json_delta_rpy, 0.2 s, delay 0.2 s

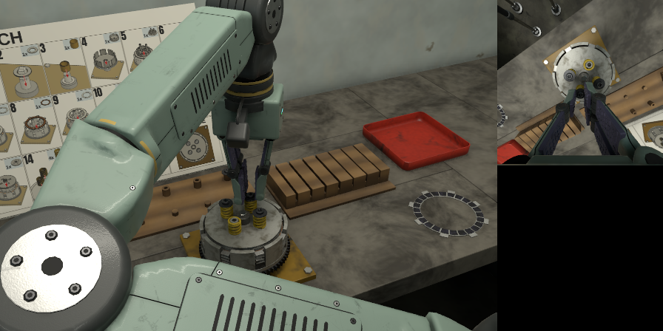R 650 7 117, 0 0 -100, 65 76 0, 14. Base. Camera 167 286 538, 71 -41 -57, -51 -86 -3

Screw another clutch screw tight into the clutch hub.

{"arm": {"position": {"x": 0.9, "y": 0.1, "z": 0.3}, "rotation": {"roll": 0.0, "pitch": 0.0, "yaw": 11.9}, "grip": 0.13}}
